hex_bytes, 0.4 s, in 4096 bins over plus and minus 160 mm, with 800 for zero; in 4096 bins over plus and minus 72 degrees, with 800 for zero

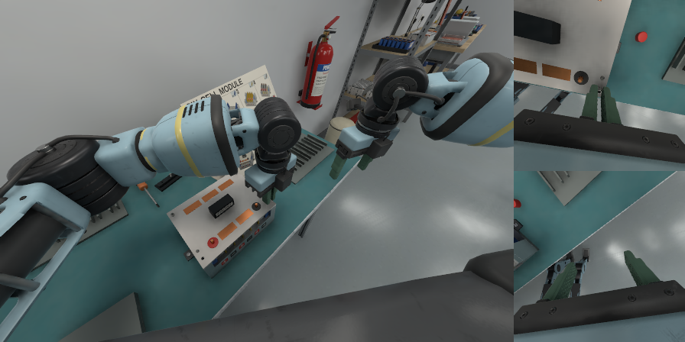R 236 318 303, 0 100 0, 94 0 35, 80. L 30 364 249, 0 100 -1, 72 0 69, 8. Base. Head -9 47. Camera 478, 0 73 68, 100 0 0

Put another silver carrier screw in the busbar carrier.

80080080080080080045D8017F8798800800800FFF800800800800800
